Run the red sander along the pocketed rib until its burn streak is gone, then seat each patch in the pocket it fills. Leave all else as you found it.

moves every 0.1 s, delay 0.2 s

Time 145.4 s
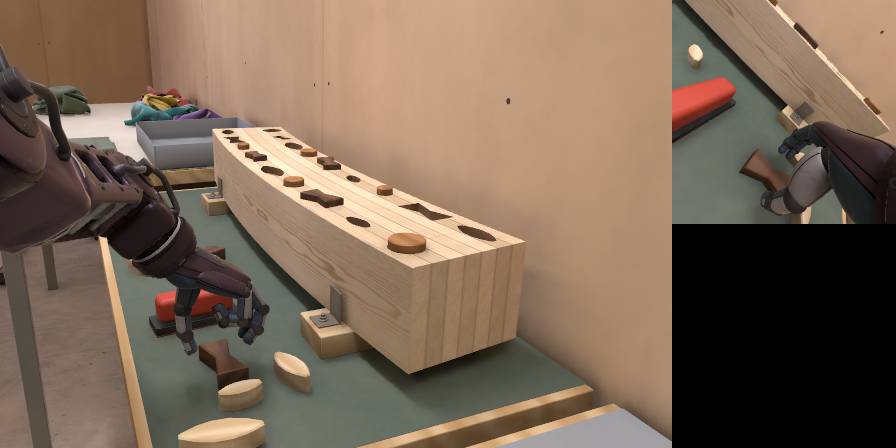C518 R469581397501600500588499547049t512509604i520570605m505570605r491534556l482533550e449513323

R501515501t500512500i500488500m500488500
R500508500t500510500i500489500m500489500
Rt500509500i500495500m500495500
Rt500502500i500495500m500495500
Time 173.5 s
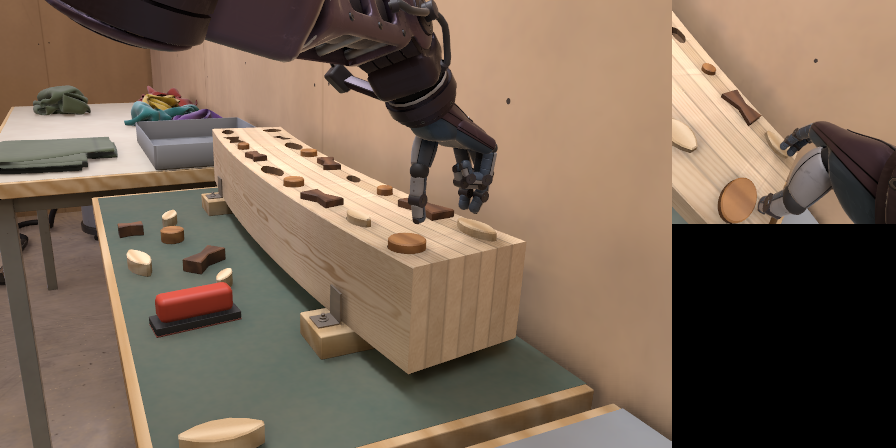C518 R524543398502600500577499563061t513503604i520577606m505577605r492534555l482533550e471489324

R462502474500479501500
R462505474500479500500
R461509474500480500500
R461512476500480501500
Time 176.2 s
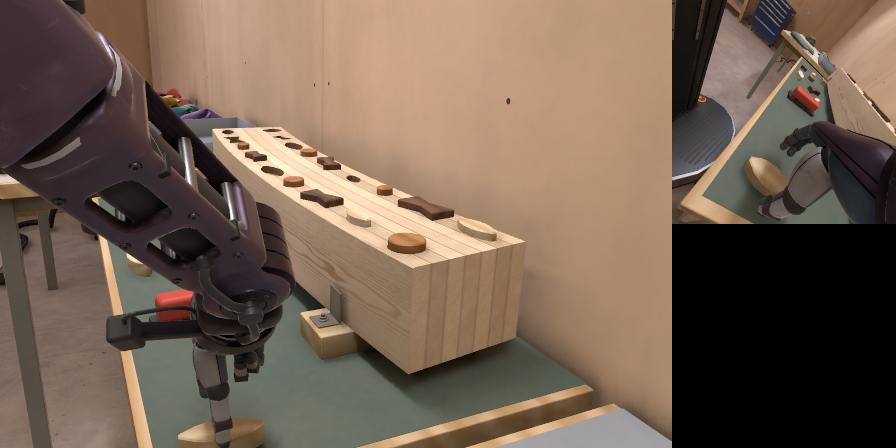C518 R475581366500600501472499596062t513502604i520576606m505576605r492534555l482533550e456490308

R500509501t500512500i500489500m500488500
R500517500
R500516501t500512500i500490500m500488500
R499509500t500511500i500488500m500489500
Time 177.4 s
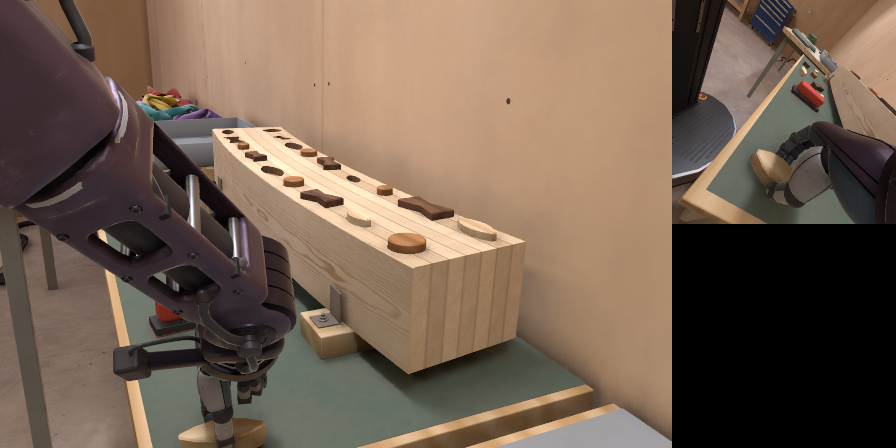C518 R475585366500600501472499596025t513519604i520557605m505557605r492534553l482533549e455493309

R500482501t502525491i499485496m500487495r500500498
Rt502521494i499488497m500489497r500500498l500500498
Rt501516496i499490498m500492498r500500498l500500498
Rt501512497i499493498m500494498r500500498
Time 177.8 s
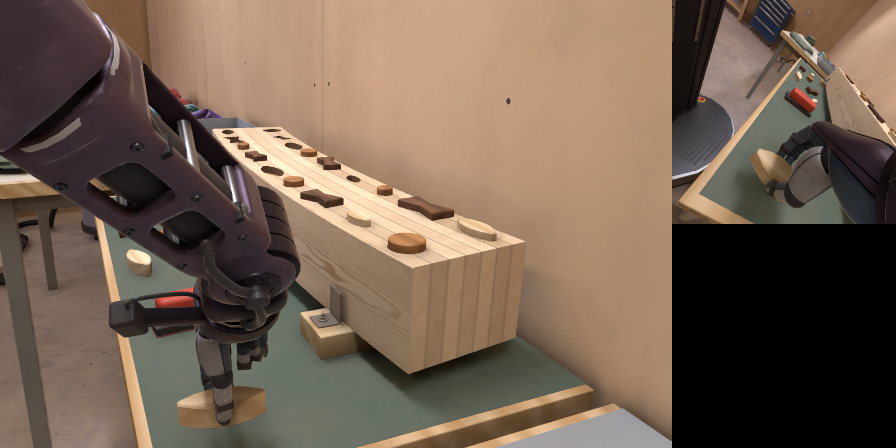C518 R476578366501600501472499596025t513520604i520558606m505557605r492534551l483534546e456488306

R500497502t500507499i499495499m500496499r500501498l500500498
R500488507500502500500t500506499i500496499m500497499l500501499
R499478513500504500500t500507499
R499471526500508500500t501512497i500494498m500495498
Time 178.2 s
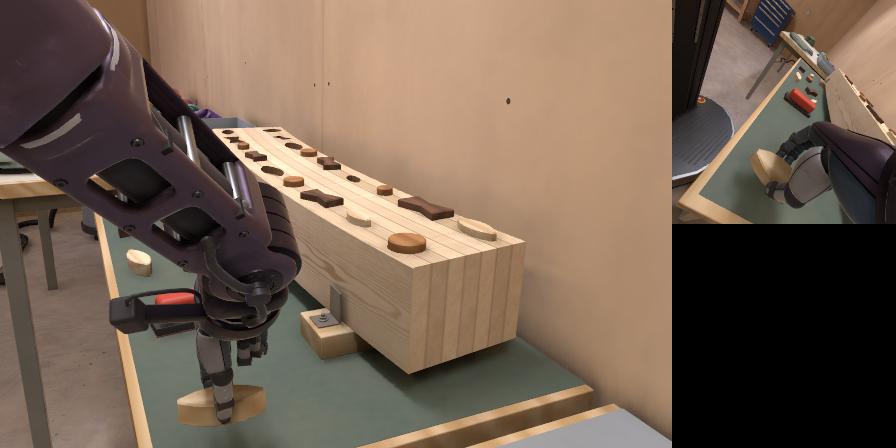C518 R476577367500600501473499596027t513518605i520557606m505557605r492535549l482534544e456487306

R499468538500513500500t501515497i499493499m500494498r500501499
R499470545500517500500t501517496i499493498m500493497l500501499
R499474549500518500500t502520495i499491498m500491497
R498477551500518500500t502519495
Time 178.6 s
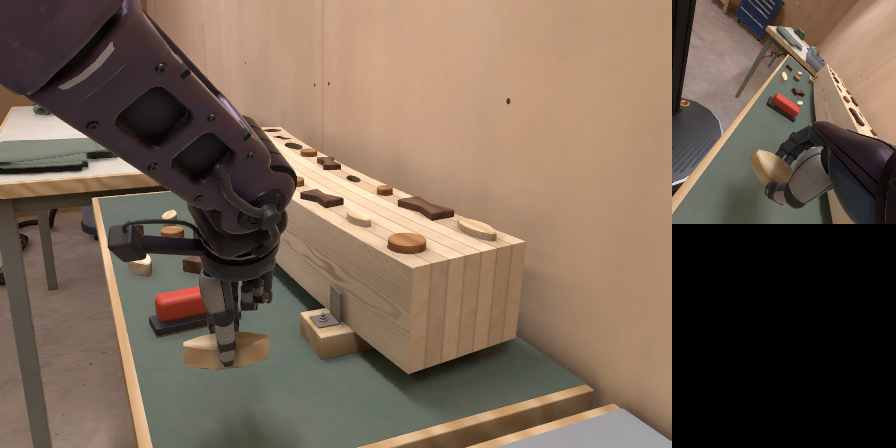C518 R476564380501600500490500599026t513519604i520557606m505557605r492536548l482535544e459484307

R498478552500518500500t502517496
R498479552500519500500t502516496i499492498m499492497
R499480554500519500500t501515496m499493497e510528535
R499482554500519500500t501514497i499493498m499494498e510529542
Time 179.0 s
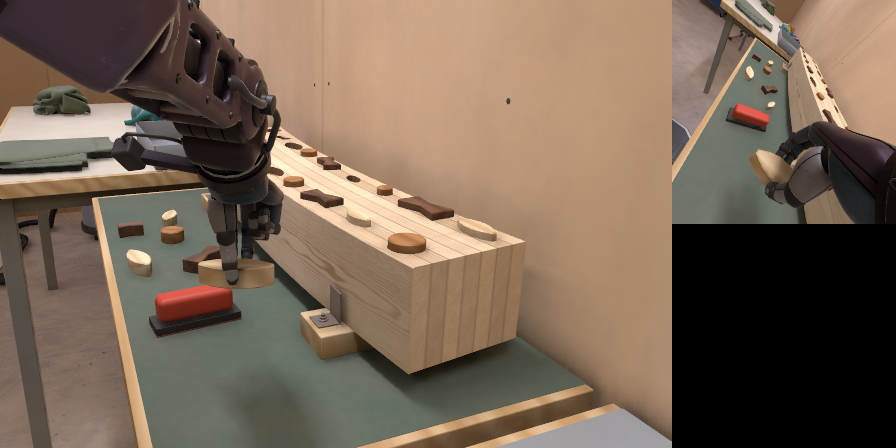C518 R476556398501600500512500599026t513519604i521557606m506557605r492536547l482535543e463493316

R499484555500519500500m500494498e509529548
R499487555500518500500
R500488554500518499500t502516496
R500488555500518499500
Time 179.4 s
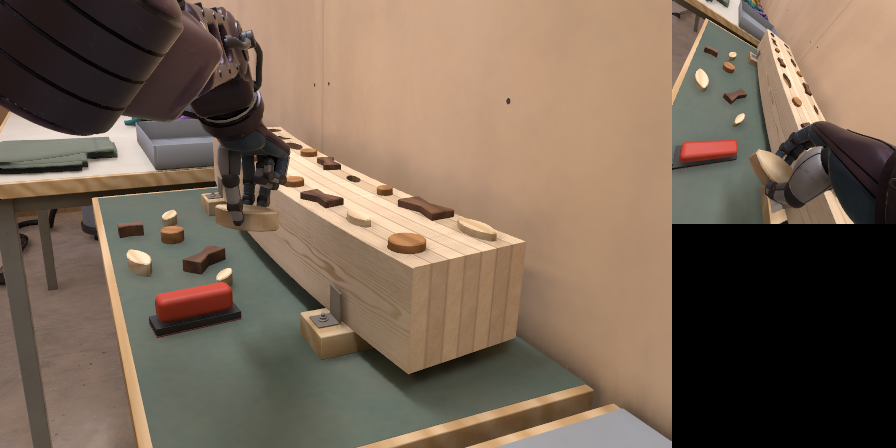C518 R476548421500600500538500593026t513519605i521557605m505557605r492536547l482535543e467505336

R499489554500518500500e504510562
R498491555500518500500e509496564
R498492556500518499500e513481565
R497492557500517499500e516466567
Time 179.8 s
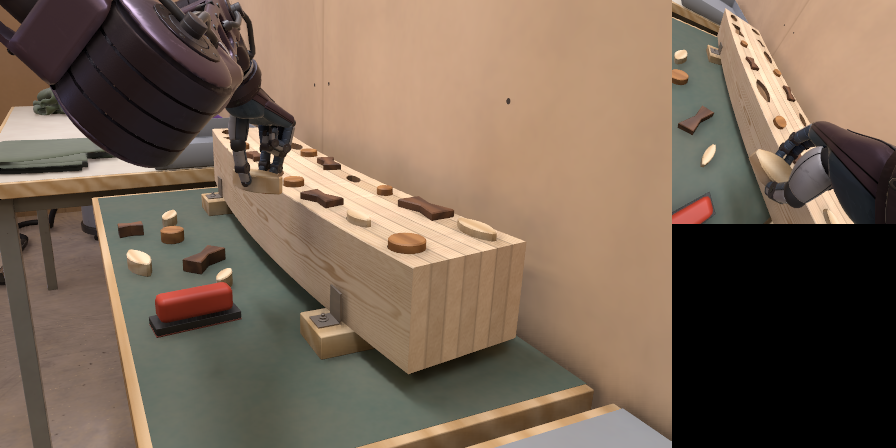C518 R476544443500600499561501579026t513519604i521557605m505557605r492536547l482535543e469509362

R498493556500517499500e512458568
R499497555500518499500e498465566
R499501554501518500500e483478562
R498508546501516500500e475487554
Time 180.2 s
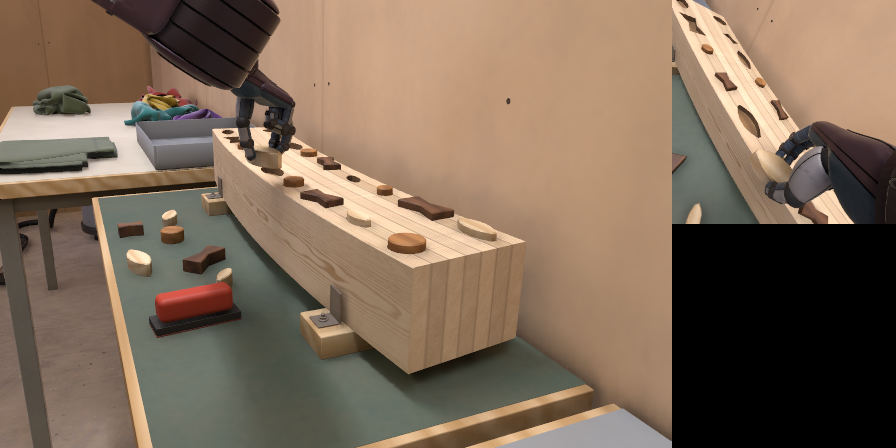C518 R476541466501600499579500562026t513519604i521557605m505557605r492536547l482535543e473494390

R498512538501513500500e472492545
R498515524501509500500e477499529
R499515511
R500511503500501500500
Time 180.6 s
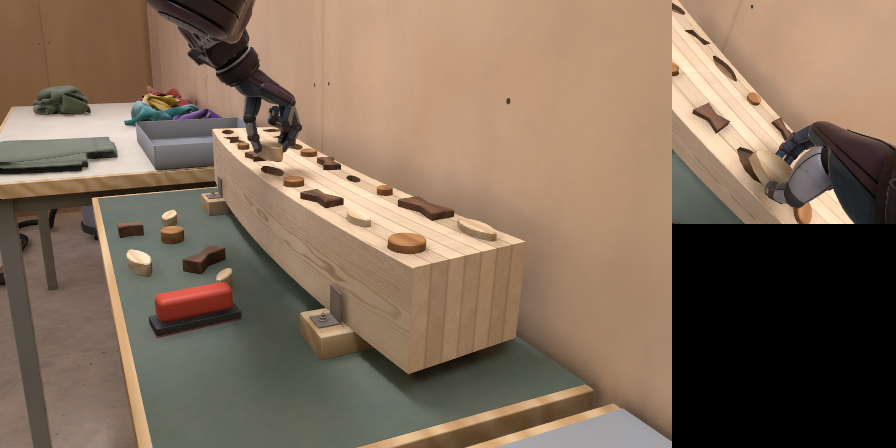C518 R475545484501600499590500543026t513519604i521557605m505557605r492536547l482535543e463491409

R500505500
R499502500
hold
hold
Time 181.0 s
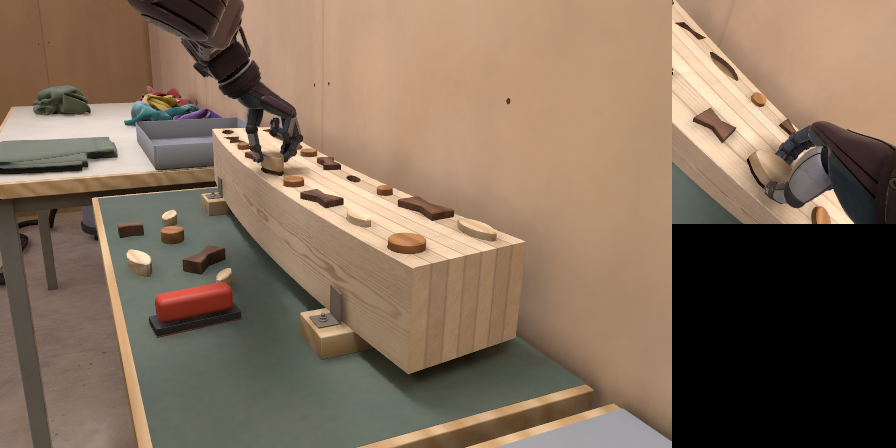C518 R476549486500600499591500541026t513519604i521557605m505557605r492536547l482535543e461492411

hold
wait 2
R498499499
hold
R499500499
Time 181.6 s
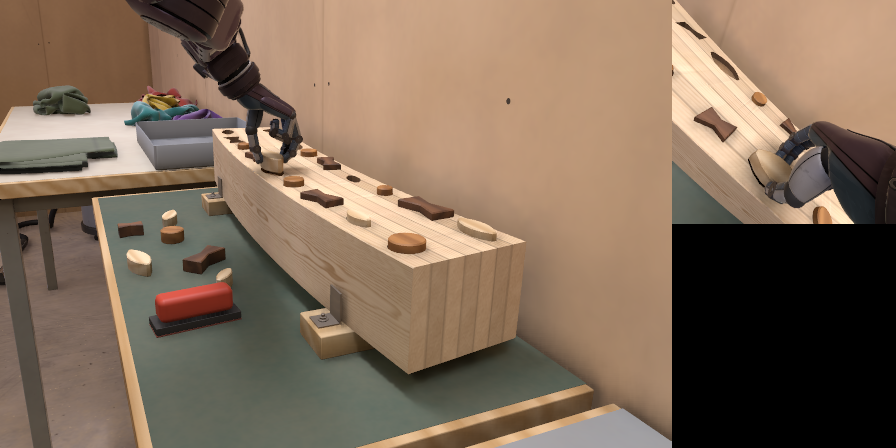C518 R475549486500600499591500541026t513519604i521557605m505557605r492536547l482535543e461492411

hold
hold
R500501500499502500500
R501502500499503500500
R500504500
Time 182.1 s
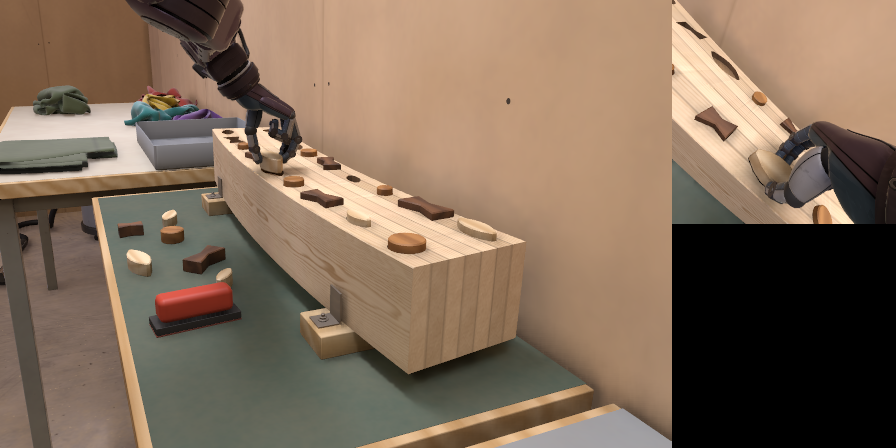C518 R476549486500600499591500541026t513519604i521557605m505557605r492536547l482535543e461492411

R499505500500501499500
R499507500
R500507500
hold
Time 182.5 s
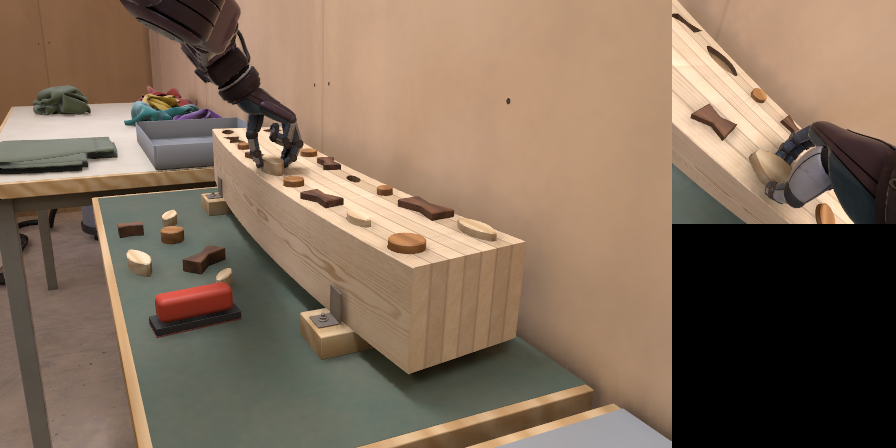C518 R476551486501600498592500539026t513519604i521557605m505557605r492536547l482535543e459493412

hold
Rt501513497i499494499m500494498
R499501499t500505499i500498499m500498499
R499500499t500499500i500501500m500501500
R500499500t500497500i500503500m500503500
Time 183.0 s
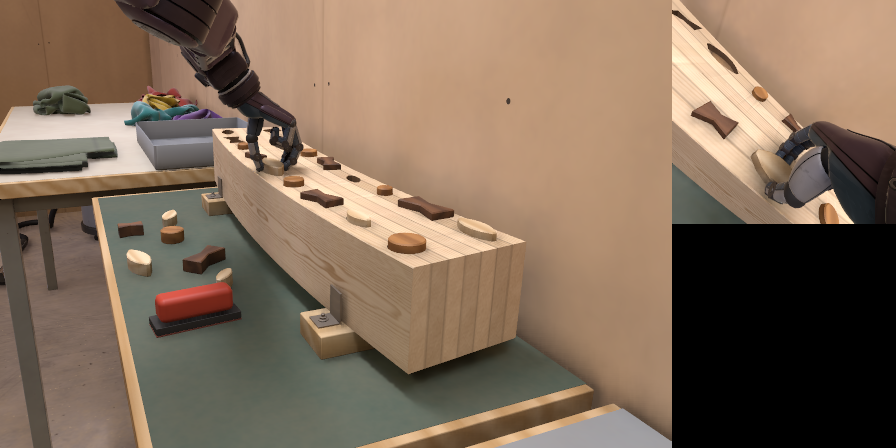C518 R476552486501600498592500539026t513518604i521557605m506558605r492536547l482535543e459493412

R500495500t500495500i500505500m500505500
R499491499t500491500i500511500m500510500r500500501l500498502
R498487493t500494500i499508500m500508500r500498505l500499502
R498486488500499500500t500497500l500498505
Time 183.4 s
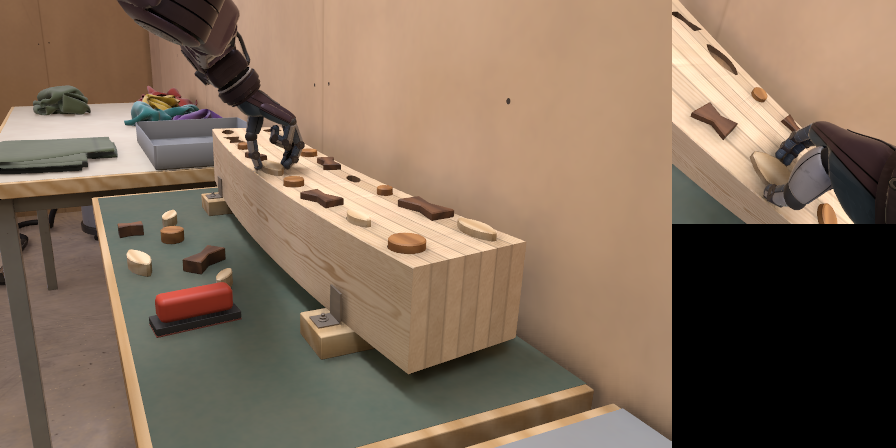C518 R476550486501600498592500539037t513513605i521563605m506563605r492536548l482535543e460493411

R498487481500494500500m500501500r500499503l500499503
R498490476500488501500r500500502l501498503
R497492470500484501500r500500502l501499502e529492466
R496494467500483500500l501500501e531484464
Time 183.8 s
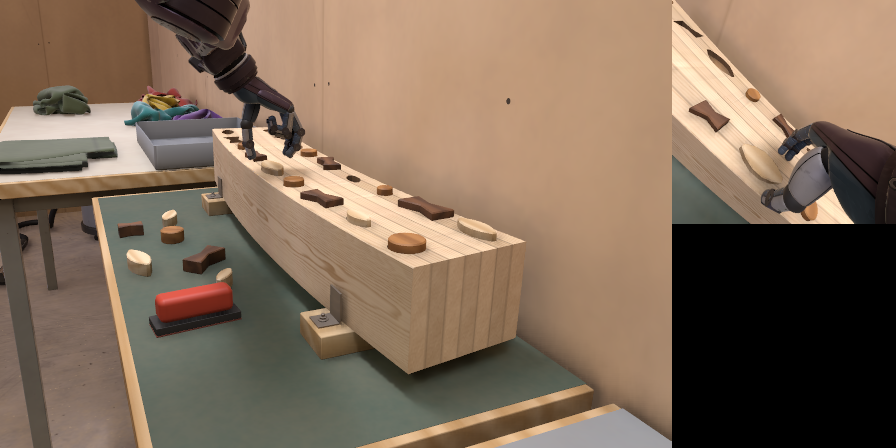C518 R475545479501600499589500546045t513510604i520568605m506568605r492534552l482533547e468492403

R496496465500482500500r500500502l500500501e528485463
R496498465499482501500e523490460
R497498465499481501500l500500501e518492460
R496498466500481501500r500500501e516491460
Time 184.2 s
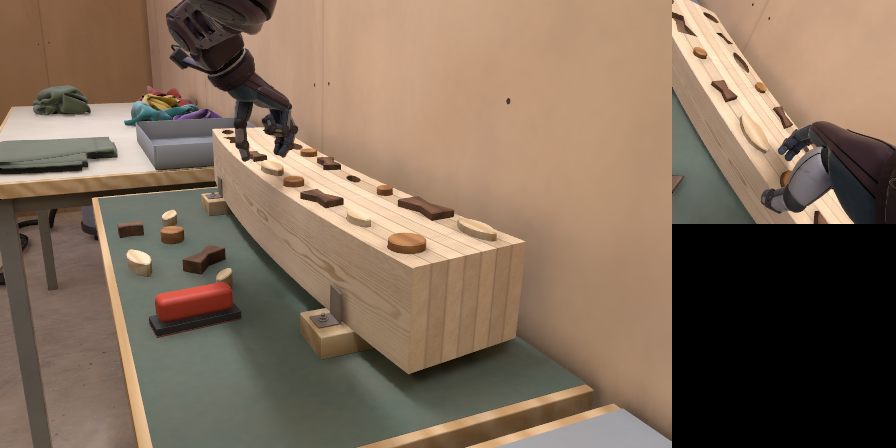C518 R474543465502600499575499567045t513510604i520568605m506568605r492534555l482532549e478487387

R496498466500482501500
R496497467500482500500e510494458
R497498469500483500500
R498499471500485501500
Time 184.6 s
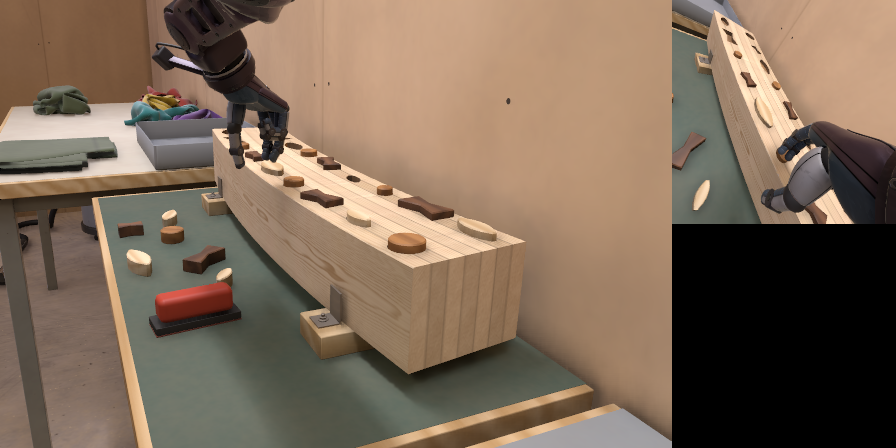C518 R473542451502600500554499584045t513510604i520568605m506568605r492534555l482532550e484484370

R498499475500488501500
R497499481500492500500
R498500490
R499500497499499500500
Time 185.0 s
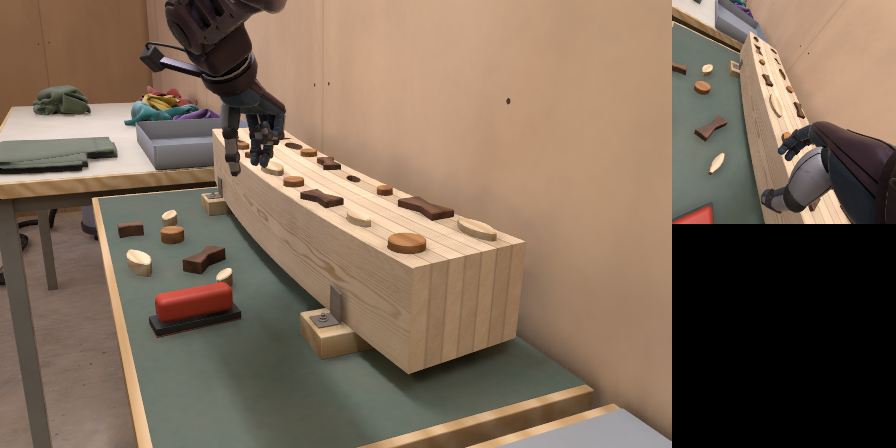C518 R472542440501600501539499592045t513510604i520568605m506568605r492534555l482532550e485481358

hold
hold
hold
hold
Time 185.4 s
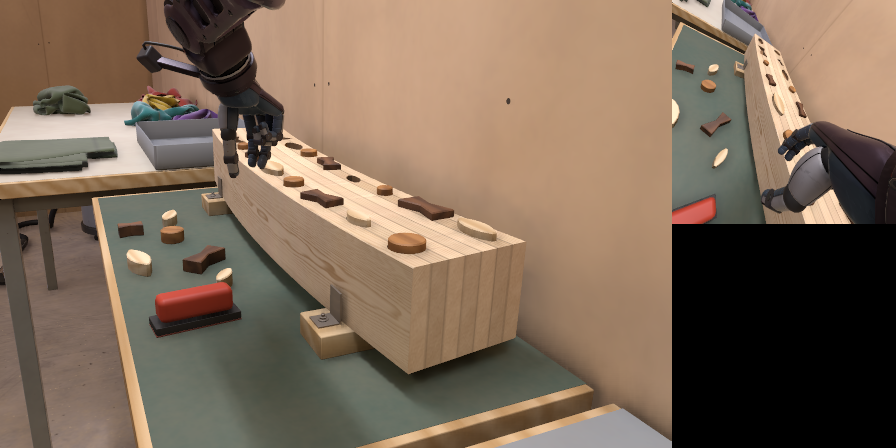C518 R472542439501600500538500593045t513510604i520568605m506568605r492534555l482532550e485481357

hold
R499500501
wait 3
B501505505
B503514515
B505525526
B507536536
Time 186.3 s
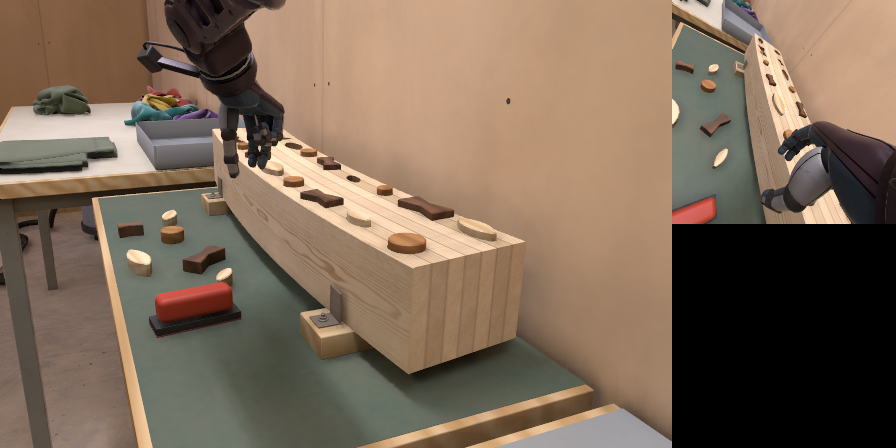C518 R472542441501600500537499593045t513510604i520568605m506568605r492534555l482532550e485481361

B508545544
B509552552
B509558559
B510563564
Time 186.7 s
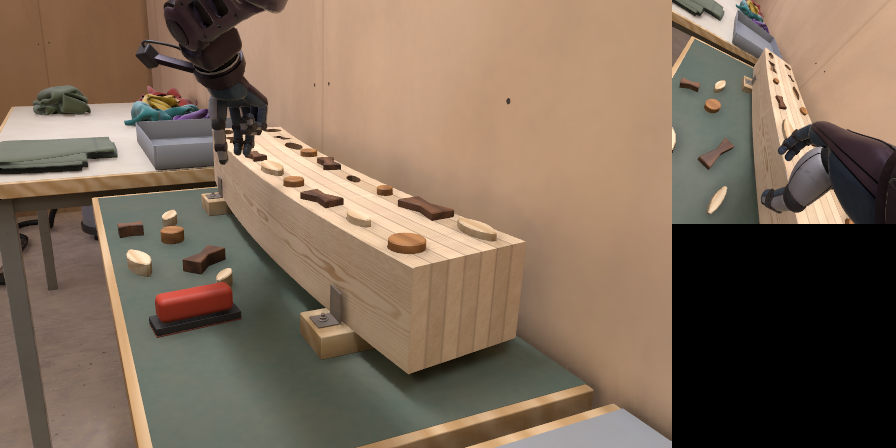C518 R462542468501600500526500596045t513510604i520568605m506568605r492534555l482532550e484481393

B510568568
B511569569
B510568569
B510568568
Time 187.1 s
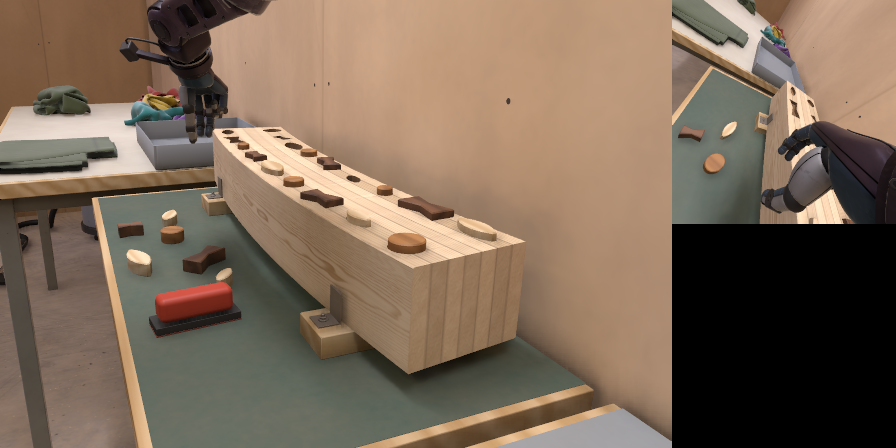C518 R439542508501600500508500600045t513510604i520568605m506568605r492534555l482532550e474481440

B510563564
B510558559
B508551552
B507543543
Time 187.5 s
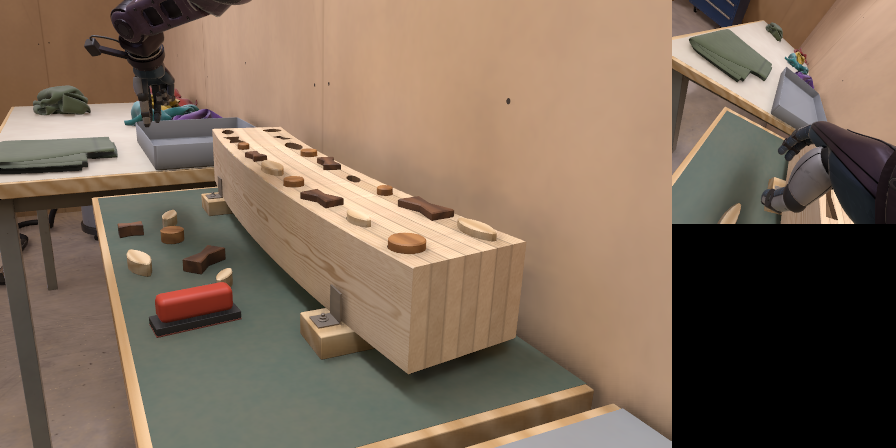C518 R407542544501600500488500599045t513510604i520568605m506568605r492534555l482532550e456481483

B506534535
B505524525
R501500498 B503514514
hold
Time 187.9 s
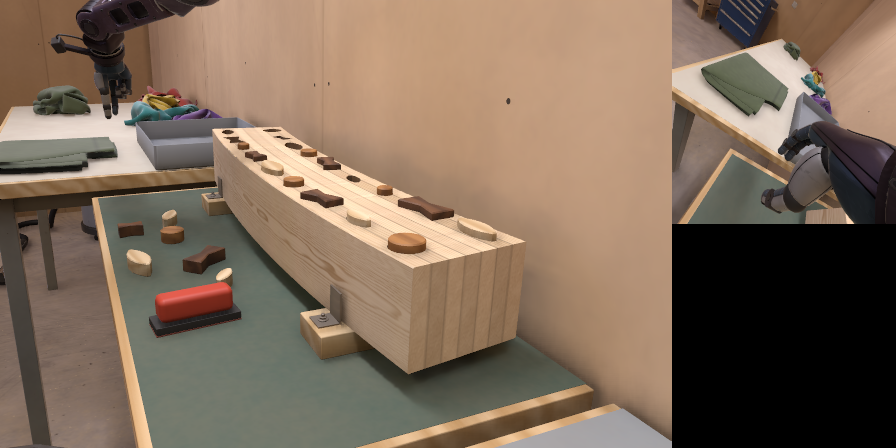C518 R384542563501600500476500597045t513510604i520568605m506568605r492534555l482532550e443481505

hold
hold
hold
hold
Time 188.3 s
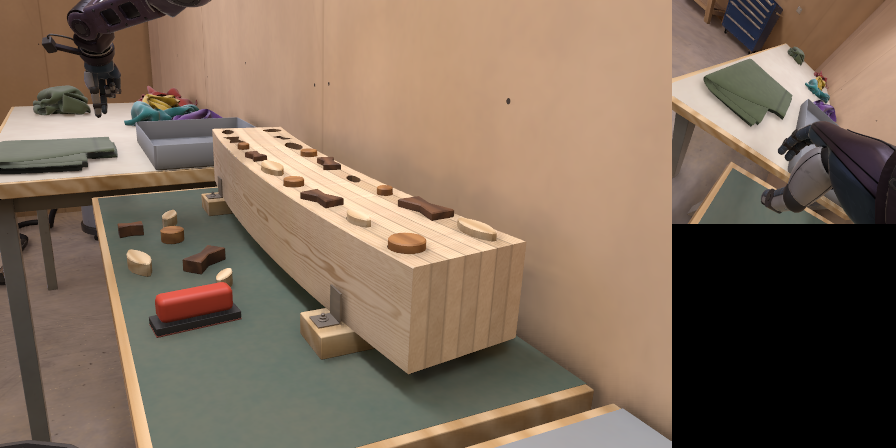C518 R382542565501600501475500597045t513510604i520568605m506568605r492534555l482532550e441481507

R503500491
R510500480500499500500
R517506469500498500500
R520513462500497500500
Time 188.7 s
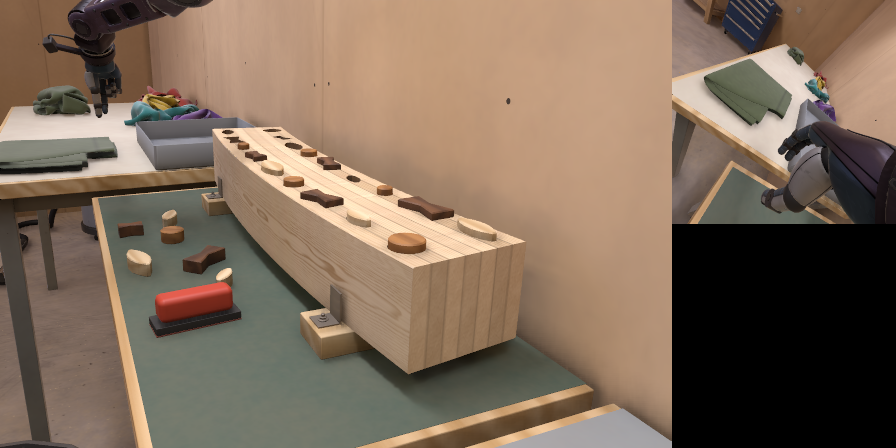C518 R384542562501600501474500597045t513510604i520568605m506568605r492534555l482532550e444481503

R521520458500497500500
R521524458500496500500e514504455
R521527458500496500500e511502456
R521529458500496500500
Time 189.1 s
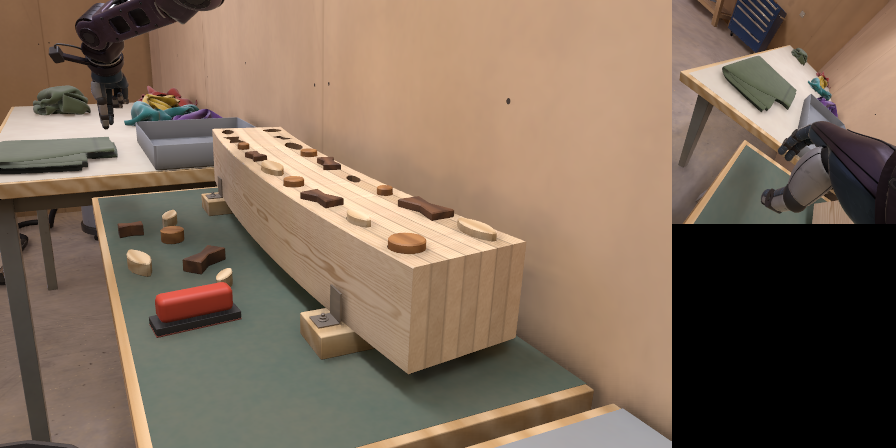C518 R393550545501600501470499595045t513510604i520568605m506568605r492534555l482532550e450483486

R521530461499496500500
R522531464499496499500
R521531465500497499500
R518533465500497500500
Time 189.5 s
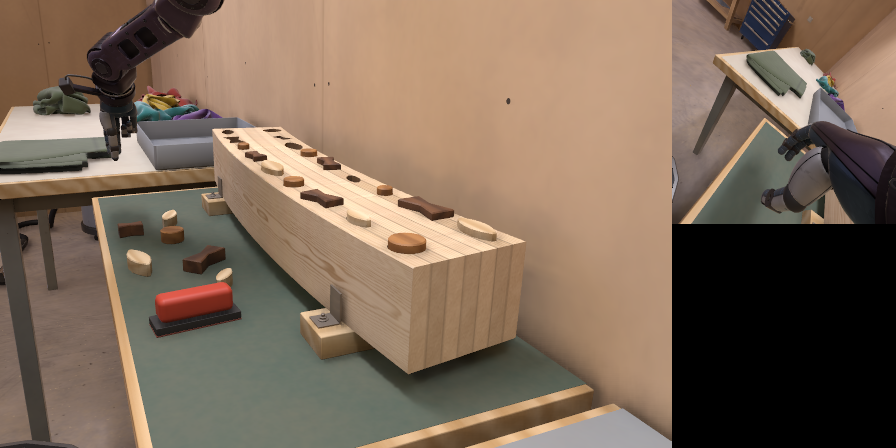C518 R400560530501600501465500594045t513510604i520568605m506568605r492534555l482532550e452484469

R514534470500497500500
R510532477500497500500
R507525486
R504519494500499500500
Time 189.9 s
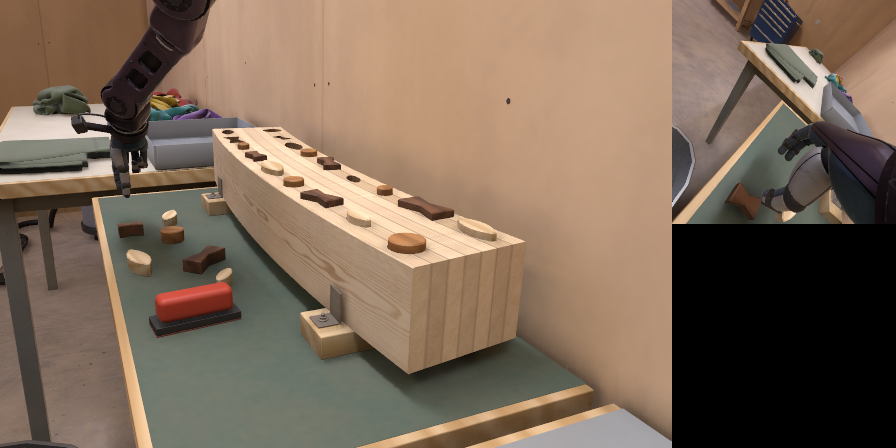C518 R408574517501600501461499592045t513510604i520568605m506568605r492534555l482532550e450488458

R501511498
R500505500
hold
hold
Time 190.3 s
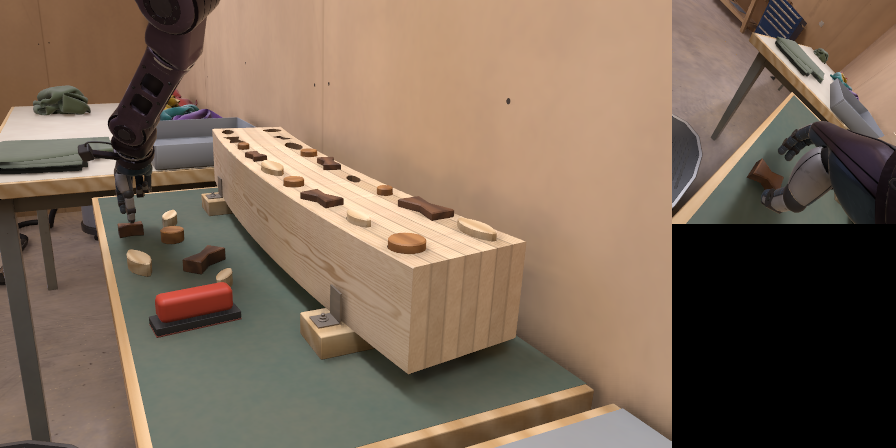C518 R409581514501600501459499591045t513510604i520568605m506568605r492534555l482532550e449491457

hold
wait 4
R499508500499500500500t500512500i500488500m500488500
R498515500
R498514500t500512500i500488500m500488500
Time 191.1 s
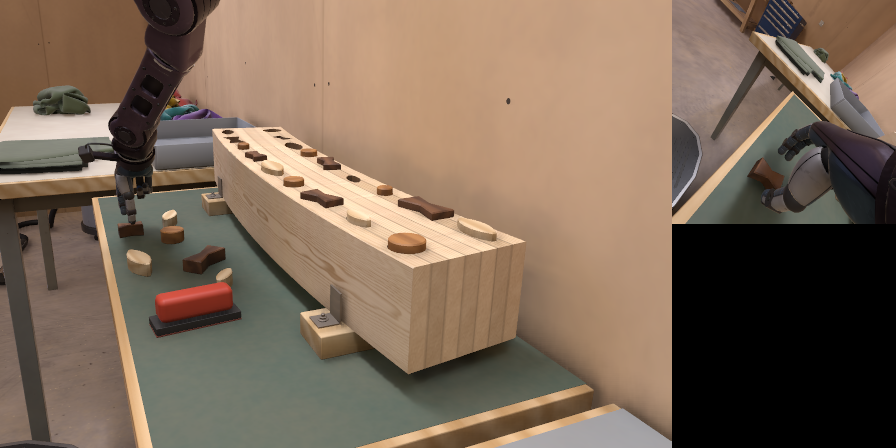C518 R409582514501600501460499591045t513511604i520568605m506568605r492534555l482532550e448491458

R499507500500501500500t500511500i500489500m500489500
R499503500t500509500i500495500m500494500
Rt500503500i500494500m500494500
Rt500501499i500498499m500498499
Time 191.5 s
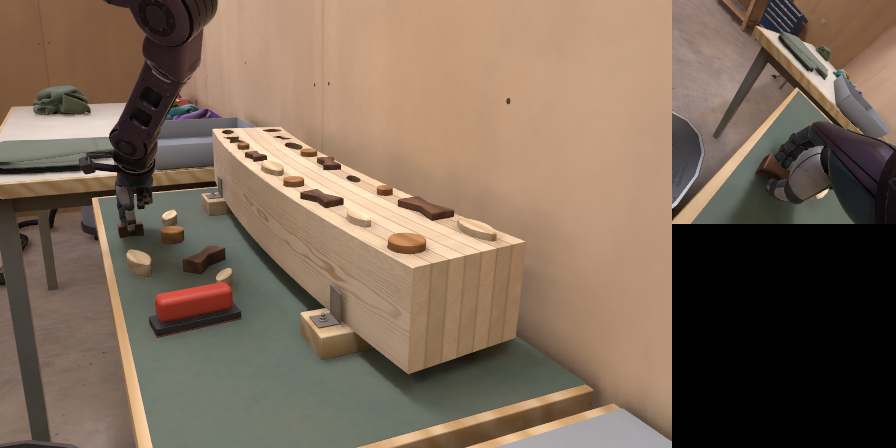C518 R409586514500600500460500592013t513526605i520552606m506551606r492534555l482532550e447494458

R499499500t501512496i499493498m499493497r500500499
R500494500t503524490i498489495m499489494r500500497l500500498
R500488501t504531485i497486494m499486493l501500498
R500479501i497485494m499486493
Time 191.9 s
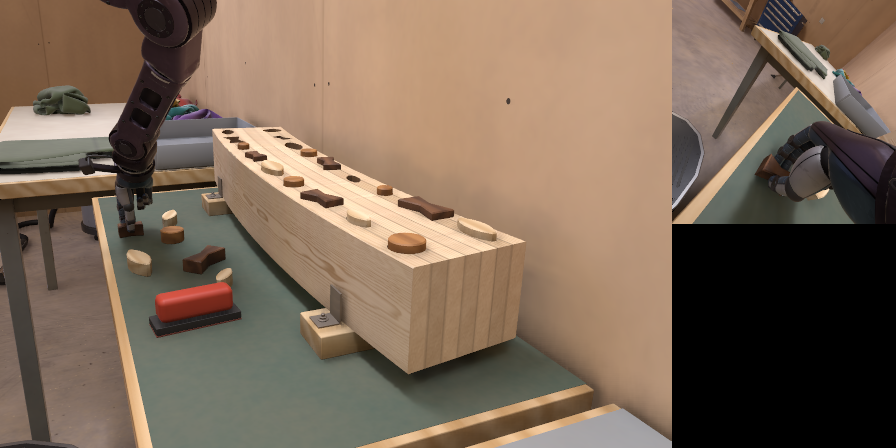C518 R409586514500600500460500592010t513527604i520550605m505549605r492534554l482532549e447494458

R499475500i498484494r500500498l501501498
R499482500r500500498
R499493500m498485492r500500498l500500498
Rt503525488i497486494m498486493r500500498l500500498
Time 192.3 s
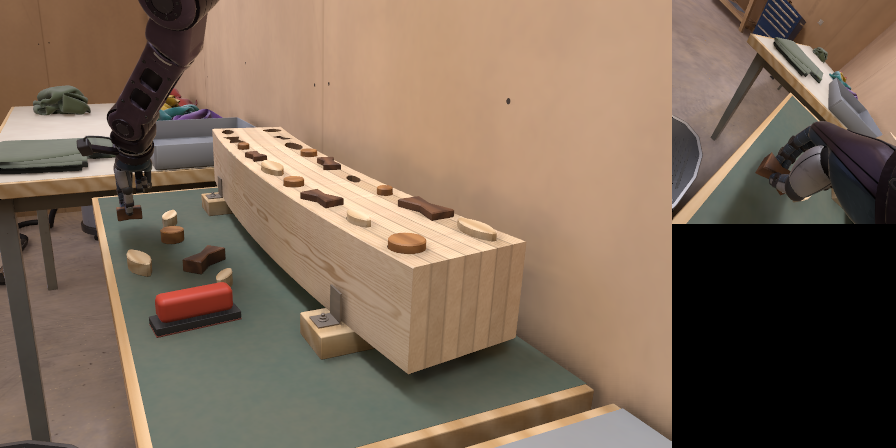C518 R409577514501600500460500592008t513529604i520550605m507550605r492534552l483533547e450488457

Rt502522491i497489495m497488494r500500498
R499498501t502517494i497493497m496491496r499500498l500500498e502497503
R500488501500501500500t502515495m496492496r499500498l500501499
R503476502500503500500t502514496i499494498r500501498l500501499
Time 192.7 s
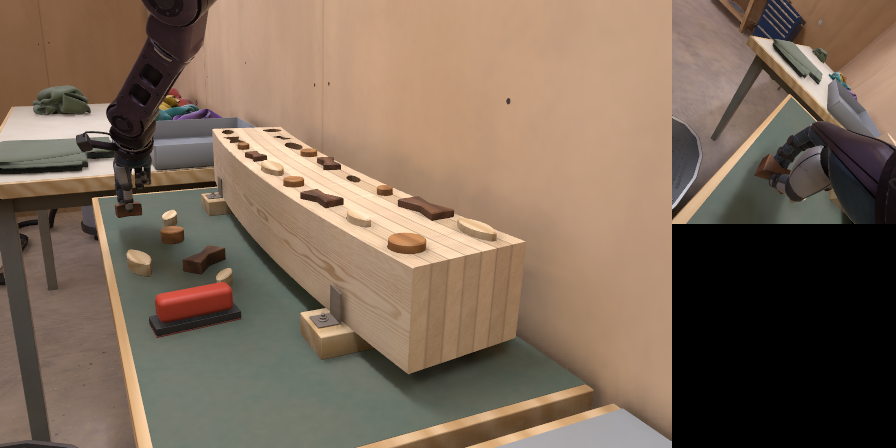C518 R409576514500600500460500592009t513528604i520549605m507550605r492534549l482533544e450487457

R510466507500509500500t502516494i499492497
R517461513500515500500t503521492i499490497m499490496r500501499l500501499
R522460518500518500500t503523490i498489496m500490495r500501499
R526462521500519500500t503526488i498488495m500488494
